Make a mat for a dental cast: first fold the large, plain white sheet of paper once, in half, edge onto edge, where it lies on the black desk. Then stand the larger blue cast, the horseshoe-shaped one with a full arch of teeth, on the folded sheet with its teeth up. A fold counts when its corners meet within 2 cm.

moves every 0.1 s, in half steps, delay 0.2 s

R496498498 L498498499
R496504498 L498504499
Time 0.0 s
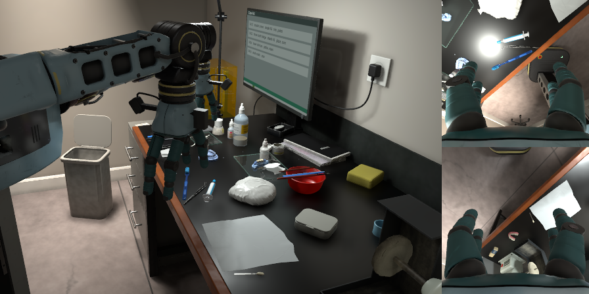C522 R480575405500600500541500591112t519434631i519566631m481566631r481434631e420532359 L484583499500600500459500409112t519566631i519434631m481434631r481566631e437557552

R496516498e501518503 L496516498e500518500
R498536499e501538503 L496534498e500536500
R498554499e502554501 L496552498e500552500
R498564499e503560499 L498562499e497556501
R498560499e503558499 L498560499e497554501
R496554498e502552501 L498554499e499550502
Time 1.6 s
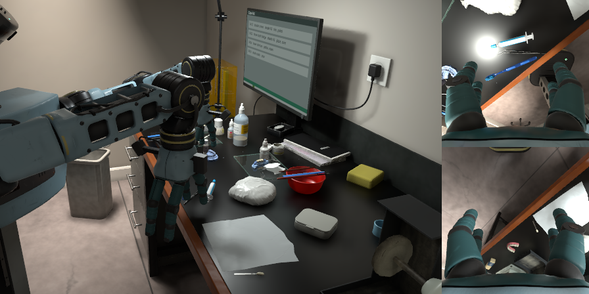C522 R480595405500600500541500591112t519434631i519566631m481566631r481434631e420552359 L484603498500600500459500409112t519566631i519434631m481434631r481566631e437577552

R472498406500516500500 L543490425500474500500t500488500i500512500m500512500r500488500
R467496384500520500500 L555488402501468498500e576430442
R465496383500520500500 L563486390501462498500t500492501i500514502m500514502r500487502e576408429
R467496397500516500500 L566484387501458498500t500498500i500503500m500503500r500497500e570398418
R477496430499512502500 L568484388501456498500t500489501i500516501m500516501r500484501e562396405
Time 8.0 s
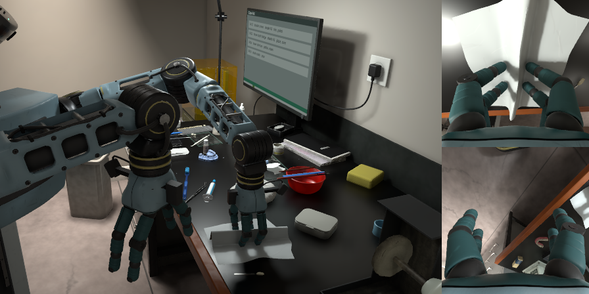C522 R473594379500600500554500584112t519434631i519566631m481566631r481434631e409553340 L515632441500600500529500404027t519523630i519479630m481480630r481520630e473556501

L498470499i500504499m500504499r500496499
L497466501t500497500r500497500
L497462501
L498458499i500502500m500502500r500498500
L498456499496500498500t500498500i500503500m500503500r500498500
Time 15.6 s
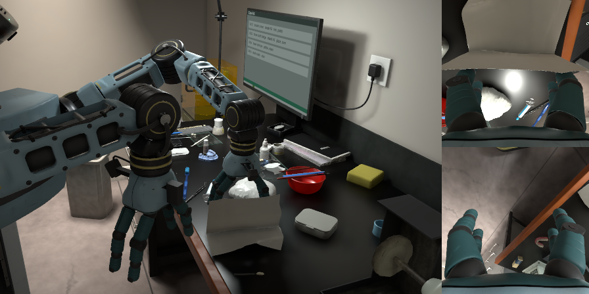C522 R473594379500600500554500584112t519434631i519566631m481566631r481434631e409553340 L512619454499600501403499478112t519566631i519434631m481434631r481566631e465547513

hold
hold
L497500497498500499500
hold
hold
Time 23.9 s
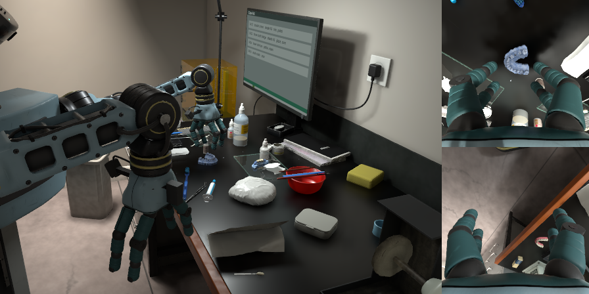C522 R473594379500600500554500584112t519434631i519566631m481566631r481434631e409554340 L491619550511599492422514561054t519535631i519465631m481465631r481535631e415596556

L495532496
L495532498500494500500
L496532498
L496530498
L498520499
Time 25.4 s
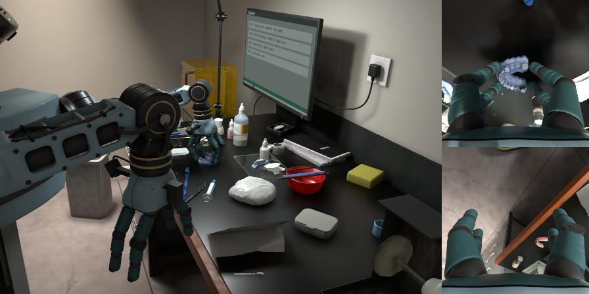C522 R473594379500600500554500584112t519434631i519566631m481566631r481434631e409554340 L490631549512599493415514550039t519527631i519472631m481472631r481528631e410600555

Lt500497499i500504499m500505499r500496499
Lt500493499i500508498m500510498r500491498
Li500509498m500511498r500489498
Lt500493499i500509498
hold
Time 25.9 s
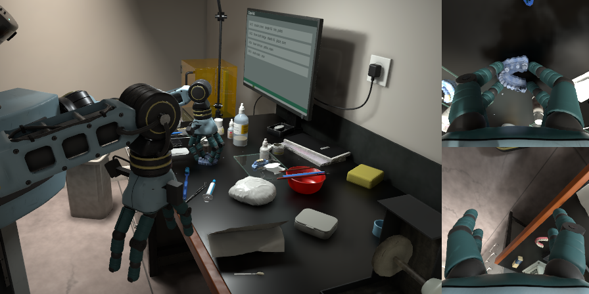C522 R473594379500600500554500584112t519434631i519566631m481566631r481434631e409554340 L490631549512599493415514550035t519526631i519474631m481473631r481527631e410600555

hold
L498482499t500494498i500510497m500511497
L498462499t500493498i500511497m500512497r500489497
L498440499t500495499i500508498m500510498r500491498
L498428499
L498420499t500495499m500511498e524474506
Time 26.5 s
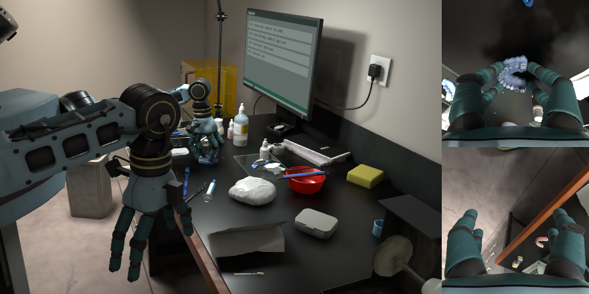C522 R473594379500600500554500584112t519434631i519566631m481566631r481434631e409554340 L490627549512599493415514551032t519524631i519476631m481473631r481526631e411599555

L498422499t500494498i500509497m500513497r500489497
L498444499t500493498i500511497m500514496r500488497
L496468498m500515496r500487497
Lt500493498
Lm500514496
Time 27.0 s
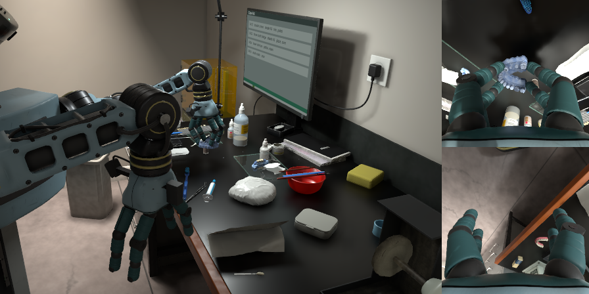C522 R473594379500600500554500584112t519434631i519566631m481566631r481434631e409553340 L490615549512599493415514550032t519524631i519476631m481473631r481526631e415596556

L498496499
hold
L500496496
L502490477500494500500
L506482452500490500500
L513474423501482498500
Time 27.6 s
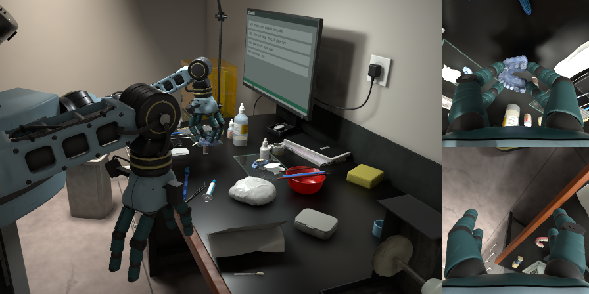C522 R473594379500600500554500584112t519434631i519566631m481566631r481434631e409553340 L490613549512599493415514550031t519524631i519476631m481473631r481525631e416595556

L519468399501478498500
L521470380500472500500
L524474370498470499500
L524482364498470499500
L523490361498470499500
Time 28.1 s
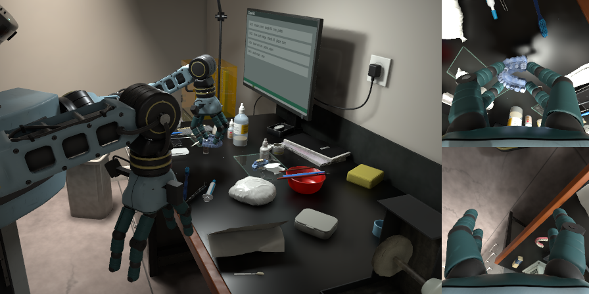C522 R473594379500600500554500584112t519434631i519566631m481566631r481434631e409553340 L494608532513599496409514538031t519524631i519476631m481473631r481525631e424590555

L524494359498470499500
L525496358498468499500
L525498358498468499500
L525498358498468499500
L525500358496470498500
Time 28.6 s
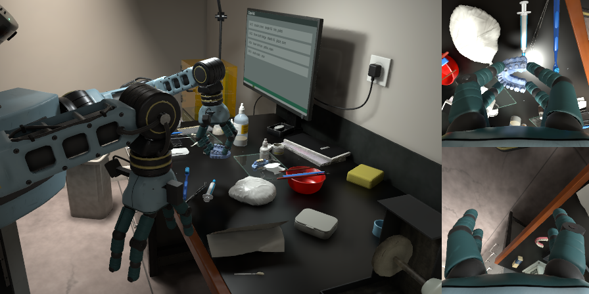C522 R473594379500600500554500584112t519434631i519566631m481566631r481434631e409553340 L499607504514599499403514518031t519524631i519476631m481473631r481525631e439577551

L525498358496470498500
L525498358496470498500
L524498359496468498500
L522500363498470499500e564418393
L522500374498472499500e552422390
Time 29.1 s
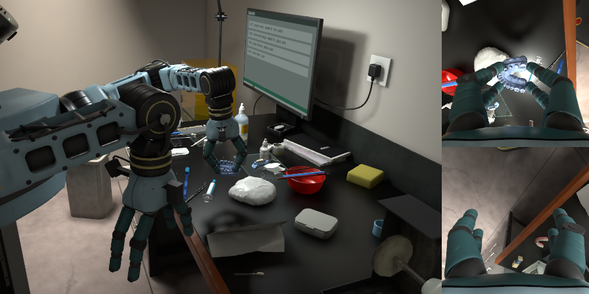C522 R473594379500600500554500584112t519434631i519566631m481566631r481434631e409553340 L505606477514599502401514497031t519524631i519476631m481473631r481525631e456560536

L518498392497476497500e540440402
L515496414497482497500
L509496445497488497500
hold
L501498487
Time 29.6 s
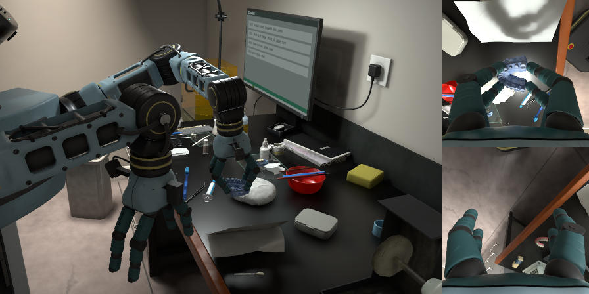C522 R473594379500600500554500584112t519434631i519566631m481566631r481434631e409553340 L509607455513599504403514480031t519524631i519476631m481473631r481525631e464549518

hold
hold
hold
L502512481
L508526464
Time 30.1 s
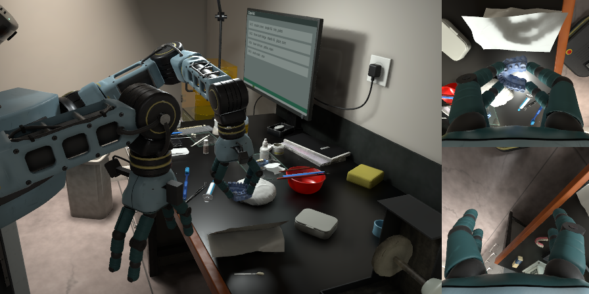C522 R473594379500600500554500584112t519434631i519566631m481566631r481434631e409553340 L510607452514599503403514478031t519524631i519476631m481473631r481525631e464548517

L513540447500502500500
L515546439
L512550440
L509552447
L506552457
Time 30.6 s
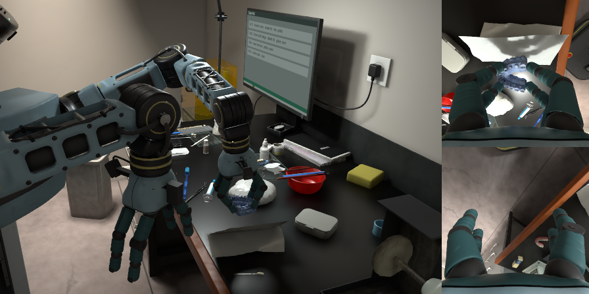C522 R473594379500600500554500584112t519434631i519566631m481566631r481434631e409553340 L512613444513599504403514479031t519524631i519476631m481473631r481525631e467549510

L505550465
L503546473
L503544479
L501538487
L501532492
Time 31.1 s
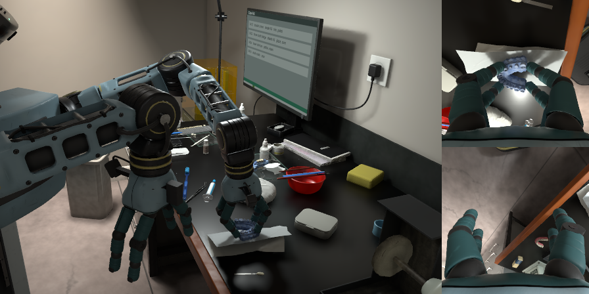C522 R473594379500600500554500584112t519434631i519566631m481566631r481434631e409553340 L514623436513599504403514479031t519524631i519476631m481473631r481525631e471551501

L500526496
L497522497
L496514498
hold
Lt500492498i500513496m500515496r500486496
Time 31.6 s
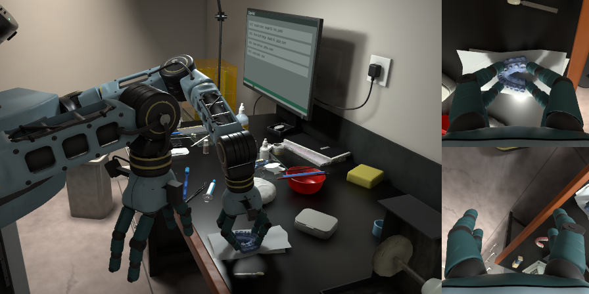C522 R473594379500600500554500584112t519434631i519566631m481566631r481434631e409553340 L514630435514599503403514479031t519524631i519476631m481473631r481525631e472554498

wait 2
Lt500494498i500511497m500513496r500489497
Lt500501500i500502499m500504499r500497499
Lt500509500i500491500m500494499r500507500
Lt500512500i500488500m500491500r500510500
Lt500511500i500487500m500490500r500511500
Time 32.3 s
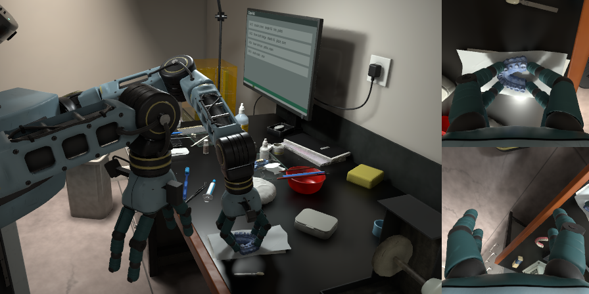C522 R473594379500600500554500584112t519434631i519566631m481566631r481434631e409553340 L514630435514599503403514479035t519526631i519475630m481472631r481527631e472554499

Lt500505500i500492500m500494500r500506500
Li500497500
hold
L498490499
L498476499
L498460499m500501500
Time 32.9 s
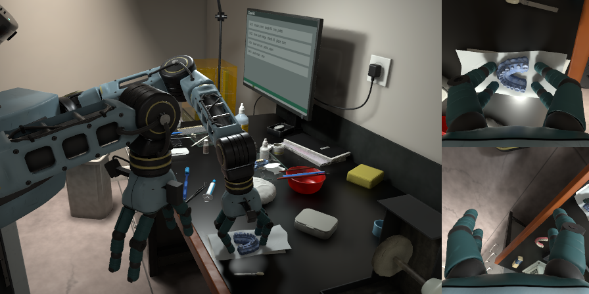C522 R473594379500600500554500584112t519434631i519566631m481566631r481434631e409553340 L514630435514599503403514479056t519536631i519464631m481463631r481536631e472554499

L499448502
L497438507t500512500i500488500m500489500r500512500e493486510
L496432514t500514500i500486500m500486500r500514500
L494420524i500488500
L491408533t500505500i500494500
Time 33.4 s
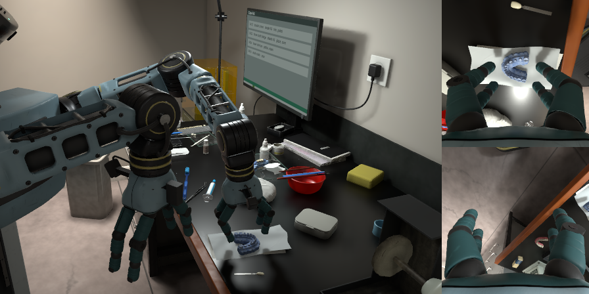C522 R473594379500600500554500584112t519434631i519566631m481566631r481434631e409553340 L514622435514599503403514479067t519542631i519459631m481459631r481541631e471552500

L489404539r500503500
L489410539
L490430531
hold
L497480507
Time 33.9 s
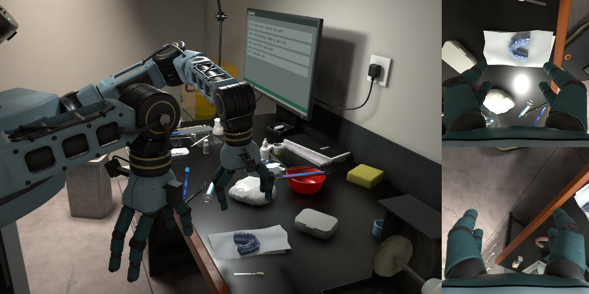C522 R473594379500600500554500584112t519434631i519566631m481566631r481434631e409553340 L513604442514599503403514479084t519550631i519450631m481450631r481550631e467546506

L497492503
hold
hold
hold
hold
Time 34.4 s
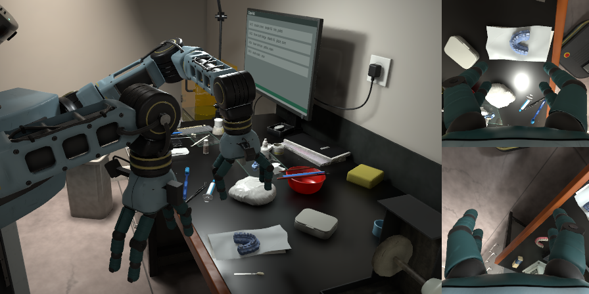C522 R473594379500600500554500584112t519434631i519566631m481566631r481434631e409553340 L512601443514599503403514479084t519550631i519450631m481450631r481550631e466545508

hold
hold
hold
hold
hold
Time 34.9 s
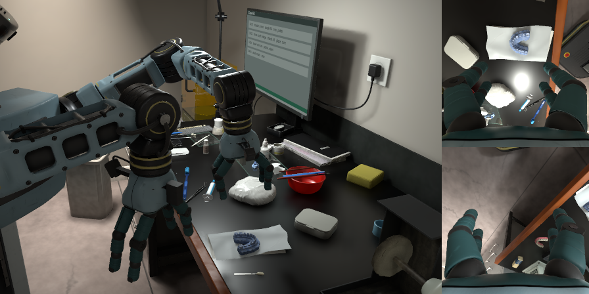C522 R473594379500600500554500584112t519434631i519566631m481566631r481434631e409553340 L512601443514599503403514479084t519550631i519450631m481450631r481550631e466545508

hold
hold
hold
hold
hold
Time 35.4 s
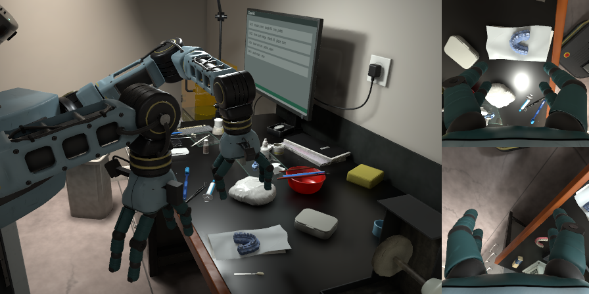C522 R473594379500600500554500584112t519434631i519566631m481566631r481434631e409553340 L512601443514599503403514479084t519550631i519450631m481450631r481550631e466545508

done
